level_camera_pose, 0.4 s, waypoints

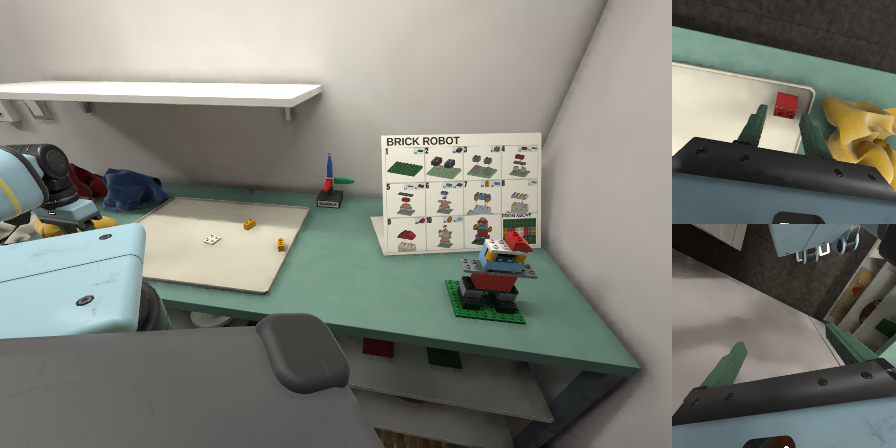R 271 102 -292, 0 100 0, -49 0 87, 110. L -591 380 483, -1 100 -1, -98 -1 21, 46. Base. Head 60 33. Camera 428, 0 55 84, 100 0 0
R568525177500600500451500587110 L352595371499600499402499521046 B500500500 E500500

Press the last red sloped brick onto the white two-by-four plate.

L352599371499600499402499521046
